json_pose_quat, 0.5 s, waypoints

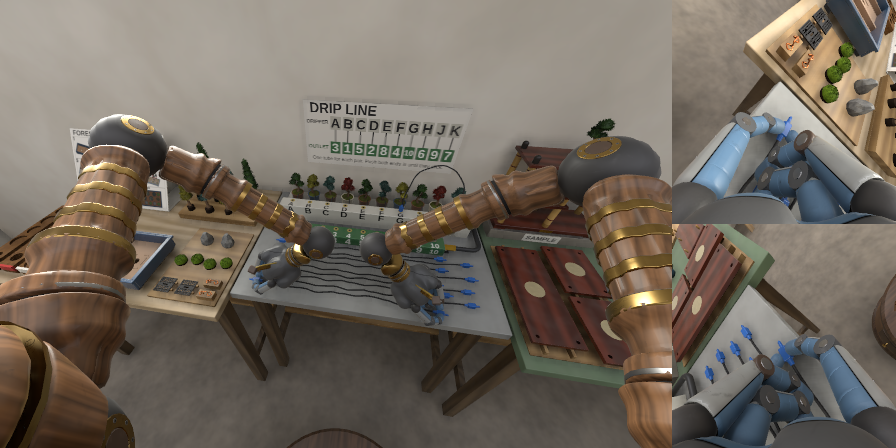R 523 -215 24, -9 -70 -71, 8 70 -71, 0, tips 0 33 125, 16 0 176, 0 -29 67, -13 1 176. L 543 328 26, -1 71 -70, 0 70 71, 0, tips 0 -32 124, 11 0 174, 0 28 67, -17 0 178. Base. Camera 120 14 700, 72 12 -68, 16 -99 0
{"right": {"position": [0.523, -0.215, 0.024], "rotation": [0.027, -0.052, -0.922, 0.383], "gripper": 0.000, "thumb": [0.000, 0.033, 0.125], "index": [0.016, 0.000, 0.176], "middle": [0.000, -0.029, 0.067], "ring": [-0.013, 0.001, 0.176]}, "left": {"position": [0.543, 0.328, 0.026], "rotation": [0.006, 0.002, -0.922, -0.387], "gripper": 0.000, "thumb": [0.000, -0.032, 0.124], "index": [0.011, 0.000, 0.174], "middle": [0.000, 0.028, 0.067], "ring": [-0.017, 0.000, 0.178]}, "base": [0.000, 0.000, 0.000]}

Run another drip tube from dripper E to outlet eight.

{"right": {"position": [0.542, -0.206, 0.110], "rotation": [0.041, -0.103, -0.939, 0.327], "thumb": [0.000, 0.034, 0.121], "index": [0.010, 0.001, 0.173], "middle": [0.001, 0.008, 0.026], "ring": [-0.007, 0.000, 0.173]}, "left": {"position": [0.568, 0.319, 0.122], "rotation": [0.011, 0.029, -0.946, -0.323], "thumb": [0.000, -0.034, 0.119], "index": [0.005, 0.000, 0.171], "middle": [0.001, -0.008, 0.026], "ring": [-0.008, 0.000, 0.173]}}
